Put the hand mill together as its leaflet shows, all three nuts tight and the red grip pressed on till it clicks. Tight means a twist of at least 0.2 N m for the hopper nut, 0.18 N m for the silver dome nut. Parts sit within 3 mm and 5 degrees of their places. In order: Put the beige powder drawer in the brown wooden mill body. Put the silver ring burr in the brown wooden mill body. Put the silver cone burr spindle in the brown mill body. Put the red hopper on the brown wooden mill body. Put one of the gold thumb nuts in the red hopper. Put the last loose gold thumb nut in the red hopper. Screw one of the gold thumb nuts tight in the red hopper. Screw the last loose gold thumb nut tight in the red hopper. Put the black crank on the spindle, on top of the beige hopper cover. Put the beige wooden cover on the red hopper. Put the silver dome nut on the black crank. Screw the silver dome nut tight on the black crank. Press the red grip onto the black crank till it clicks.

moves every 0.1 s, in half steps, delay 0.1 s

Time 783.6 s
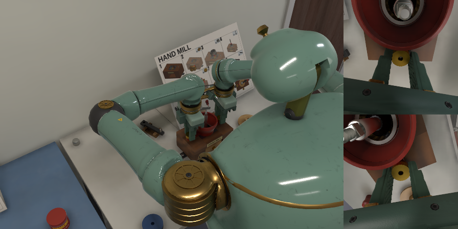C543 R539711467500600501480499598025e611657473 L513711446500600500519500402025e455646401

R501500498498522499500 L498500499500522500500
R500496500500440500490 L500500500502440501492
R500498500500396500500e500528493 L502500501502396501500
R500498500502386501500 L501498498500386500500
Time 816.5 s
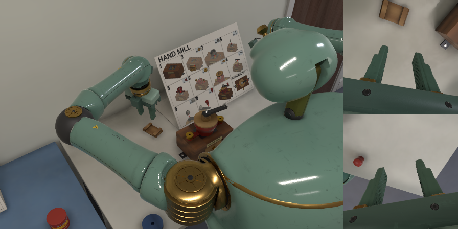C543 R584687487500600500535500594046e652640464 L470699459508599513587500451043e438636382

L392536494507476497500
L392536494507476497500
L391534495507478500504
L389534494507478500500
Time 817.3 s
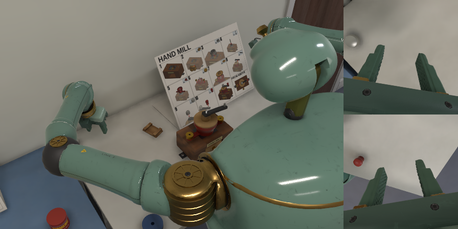C543 R584687487500600500535500594046e652640464 L424715457506597525598499481050e433648372

L404530497507480500503
L425524498506484502500
L452514500505490503500
L478504500
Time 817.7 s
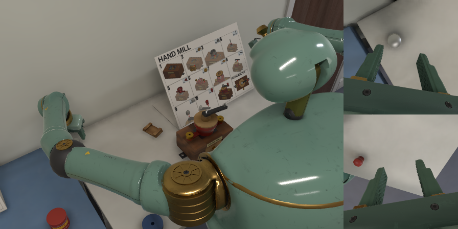C543 R584687487500600500535500594046e652640464 L405721456502596529600499494053e436652376

hold
L503498502500500500500
L502498501
hold
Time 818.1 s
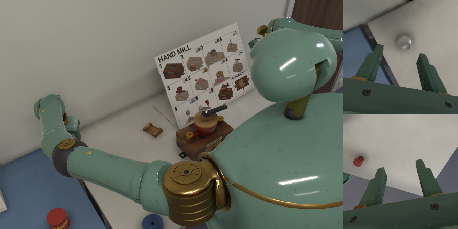C543 R584687487500600500535500594046e652640464 L404721456502595530600500495053e436652377

hold
L505504508
L507514514
L508530520
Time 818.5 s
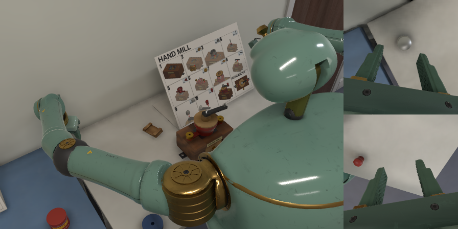C543 R584687487500600500535500594046e652640464 L404722457502595530600500495053e438653379

L507540522502500501500
L506538513
L502526504
L498514499
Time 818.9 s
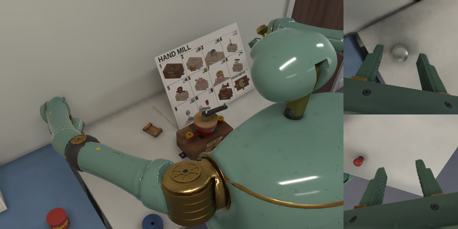C543 R584687487500600500535500594046e652640464 L406729461502595530600500495053e442657384

hold
hold
L503498499500500500460
L501498498500500500460
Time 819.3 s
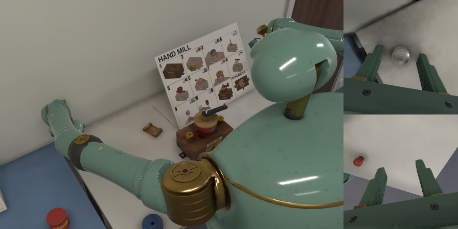C543 R584687487500600500535500594046e652640464 L405731461502595530600500495053e443658385

L500498500500500500460
L500498500500498500490
L500498500500500500490
L501498498500500500490
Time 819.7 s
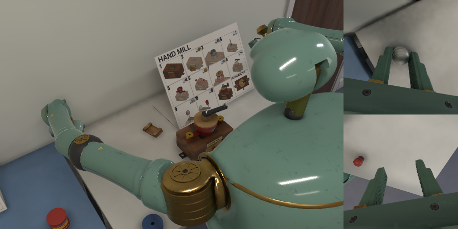C543 R584687487500600500535500594046e652640464 L406731461502595530600500496026e443658385

hold
hold
hold
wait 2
R483498493503490509500 L506478499e485480486
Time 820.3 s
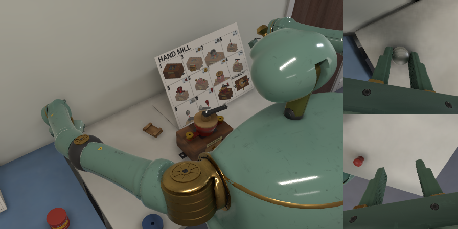C543 R584687487500600500535500594046e652640464 L406731461502595530600500496026e442658385

R464496486507476519500 L520458499
R442492479507462529500 L555450496
R427490473505452539500 L590454494
R418488468504446545500 L608456492498498499500
